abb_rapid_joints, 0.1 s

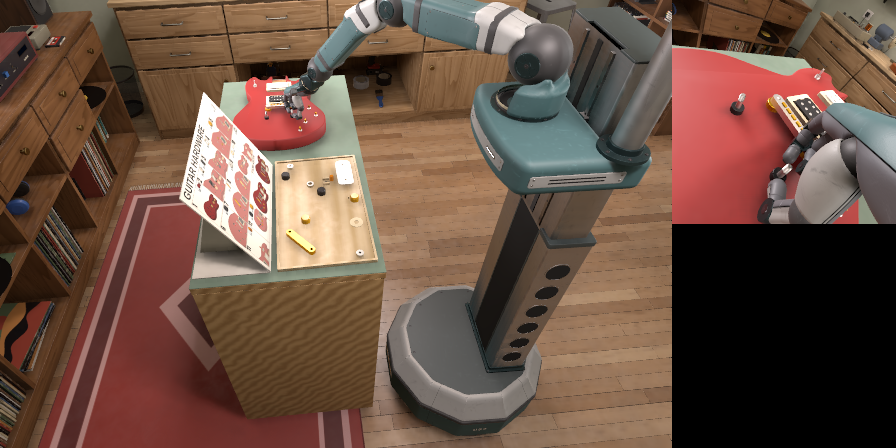R joints 46 80 58 3 16, 580 -508 904, 15 9 -99, 52 -86 0, 11, tips 18 28 107, 17 66 108, 6 43 74. Torso joints 844. Base. Camera 498 804 1728, -3 -69 -72, -100 6 -2
MoveAbsJ [46.2,80.5,58.0,3.3,16.0], vmax, fine, tool0;
g_MoveTo 11.3;
Set_thumb [17.5,28.2,106.7];
Set_index [17.5,65.8,107.8];
Set_middle [6.3,43.3,74.0];
Set_torso [844.0];
Set_base [0.0,0.0,0.0];

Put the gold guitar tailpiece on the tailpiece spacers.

MoveAbsJ [45.6,75.7,63.4,2.9,14.9], vmax, fine, tool0;
g_MoveTo 16.3;
Set_thumb [16.6,24.3,106.7];
Set_index [16.5,68.7,107.8];
Set_middle [6.3,43.4,74.2];
